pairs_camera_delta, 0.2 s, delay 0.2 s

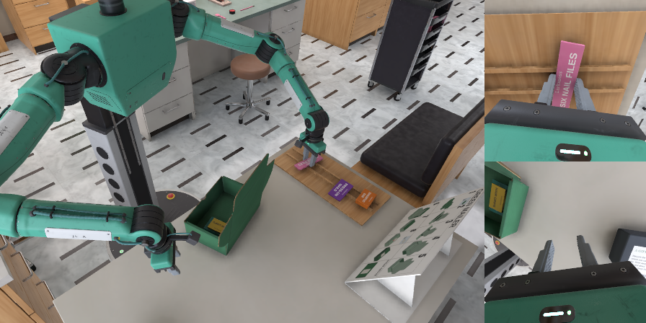R -180 273 927, 16 63 76, 11 75 -65, 40. L 279 -4 1435, -1 72 69, -52 -60 61, 33. Base. Camera 1014, 1 -72 -69

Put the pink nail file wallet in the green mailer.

R: position x=+0 y=+0 z=+0 | L: position x=-30 y=-26 z=-52 rotation rx=+0.1 ry=-2.9 rz=-2.7 grip=-8 | base forward=+0 left=+0 turn_left=+0.0
